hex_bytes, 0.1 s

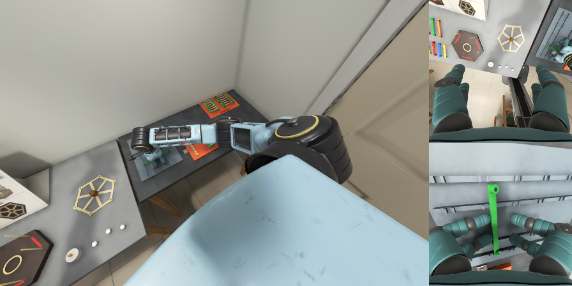R -280 621 332, -14 97 22, -52 -26 81, 26, tips 19 -21 109, 19 21 109, -19 21 109, -19 -21 109. L -519 252 77, 0 100 0, 69 0 73, 112, tips 19 66 131, 19 -66 131, -19 -66 131, -19 66 131. Base. Head -47 57. Camera 1431, 0 84 55, 100 0 0

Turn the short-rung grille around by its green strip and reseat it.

7FC8167FB800800800C38800800800800800800800800800800800800800800800800800800000800800800800800800800800800800800800800800800800800
